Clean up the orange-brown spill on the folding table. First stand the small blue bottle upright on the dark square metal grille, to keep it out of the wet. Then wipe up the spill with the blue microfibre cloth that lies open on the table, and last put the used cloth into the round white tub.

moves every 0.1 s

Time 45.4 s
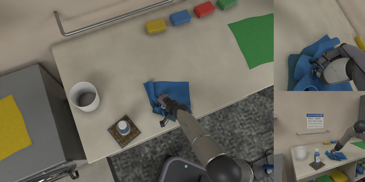C571 R533740315500600500453500588000t513538602i519545605m506544605r489539603e561648242

R478503532
R480502534
R481499533
R483493531501500500500
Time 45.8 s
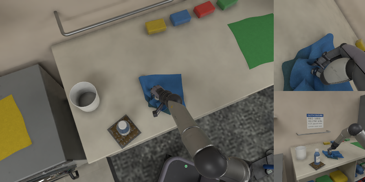C571 R526740326500600499453501588000t513538602i519545605m506544605r489539603e554654248

R487478522502499501500
R491462510504497504500
R492448500508495508500e520480488
R490440496511492511500e533471488
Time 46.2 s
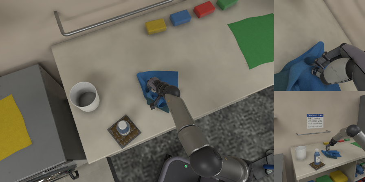C571 R522729332496600504450495586000t513538602i519545605m506544605r489539603e554654247

R489438496513491513500e539470490
R488438496514490514500e538474490
R485439495514490514500
R480440494514490514500
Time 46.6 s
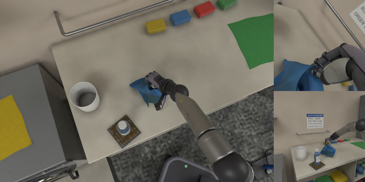C571 R518710331481597517444475579000t513538602i519545605m506544605r489539603e567644242

R474443493513491514500
R469446493512491513500t506533477
R464449493511491512500
R459452492511492511500
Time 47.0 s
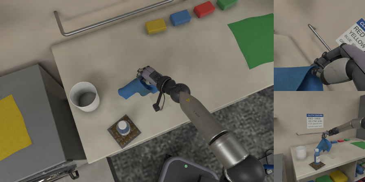C571 R506687330461587530441452565000t512537603i519544605m506544605r489539603e574641241

R455456491510493511500r500499500
R453459491510493510500
R451461491509493510500
R450463491509493510500
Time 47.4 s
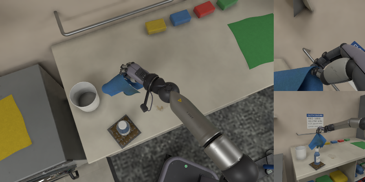C571 R489672328448577536443437552000t512537603i519544605m506544605r489539603e570643242

R448465491508494509500
R446468490509494509500
R444472491508494509500
R442477490508494508500
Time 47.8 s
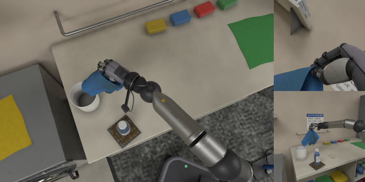C571 R469661325437568539446426541000t512537603i518543605m506544605r489538603e561648247

R441484490507495507500e468530522
R442491490506496506500e467536524
R452496492505497506500
R465497495
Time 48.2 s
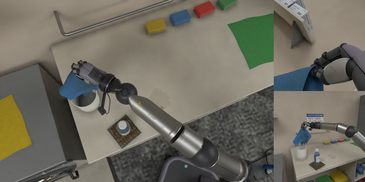C571 R448657322431560540450420533000t512537603i518543605m506544605r489538603e551659255

R480496496502499503500
hold
hold
hold
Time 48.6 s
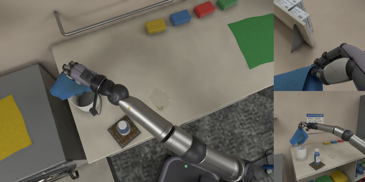C571 R443657322429558540451419531000t512537603i518543605m506544605r489538603e546665256

hold
hold
hold
hold
